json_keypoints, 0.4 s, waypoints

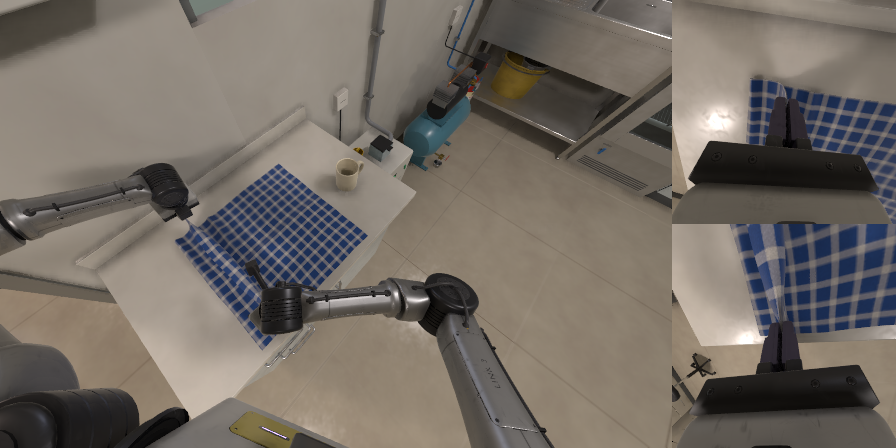R 220 189 114, -3 39 -92, 89 -40 -20, 2. L 381 554 115, -4 39 -92, 89 -40 -21, 3. Base. Head 18 64. Camera 219 19 697, 42 14 -90, 31 -95 0
{"right": {"points": [224.0, 142.2, 224.1, 210.1, 193.7, 115.9, 230.2, 184.7, 111.4]}, "left": {"points": [385.9, 507.1, 225.5, 391.4, 549.3, 112.7, 371.3, 558.3, 117.4]}, "base": [0.0, 0.0, 0.000], "head": [0.316, 1.118]}

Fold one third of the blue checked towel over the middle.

{"right": {"points": [235.3, 136.5, 217.0, 218.8, 189.3, 110.1, 236.6, 181.4, 105.3]}, "left": {"points": [397.2, 501.4, 218.4, 397.8, 546.0, 106.6, 380.1, 554.0, 111.5]}, "head": [0.314, 1.118]}
